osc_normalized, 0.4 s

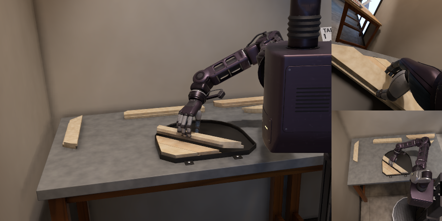R 308 -362 50, 2 20 -98, 48 86 19, 43, tips 12 12 105, 18 67 105, 3 68 105, -10 68 102, -23 71 92. Base. Camera 253 804 527, 12 -94 -32, -99 -11 -5

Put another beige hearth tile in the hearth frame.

[0.005, -0.001, -0.053, 0.005, 0.006, 0.002, 0.29, 0.000, 0.000, 0.000, 0.000, 0.000, 0.000, 0.000, 0.000, 0.000, 0.000, 0.000, 0.000, 0.000, 0.000, 0.000, 0.000, 0.000, 0.000]
